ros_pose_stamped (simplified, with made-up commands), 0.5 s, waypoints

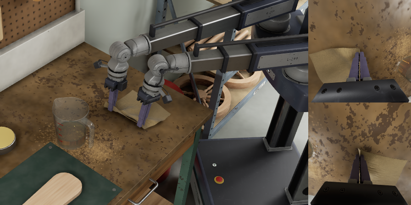R 772 194 15, 9 8 -99, -68 -73 -12, 2. L 675 291 20, 19 15 -97, 78 58 24, 2. Camera 949 1610 1287, -17 -74 -65, -98 15 9
right_pose: {position: {x: 0.7722, y: 0.1938, z: 0.0148}, orientation: {x: -0.929, y: 0.366, z: -0.027, w: 0.052}}
right_gripper: {position: 0.0019}
left_pose: {position: {x: 0.6747, y: 0.2905, z: 0.0201}, orientation: {x: 0.443, y: 0.888, z: 0.111, w: 0.051}}
left_gripper: {position: 0.0025}

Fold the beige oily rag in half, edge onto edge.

right_pose: {position: {x: 0.7573, y: 0.1810, z: 0.0364}, orientation: {x: -0.903, y: 0.366, z: -0.101, w: 0.204}}
right_gripper: {position: 0.0000}
left_pose: {position: {x: 0.6614, y: 0.2813, z: 0.0363}, orientation: {x: 0.428, y: 0.876, z: 0.207, w: 0.085}}
left_gripper: {position: 0.0000}
